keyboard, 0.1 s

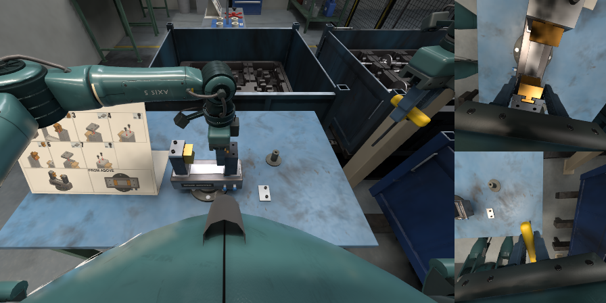R 354 236 291, 0 100 0, 98 0 18, 16. L -18 394 320, 0 100 0, 0 0 100, 56. Base. Head -1 51. Camera 567, 0 77 63, 100 0 0

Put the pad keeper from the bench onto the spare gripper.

R> x16 L> r10 s1
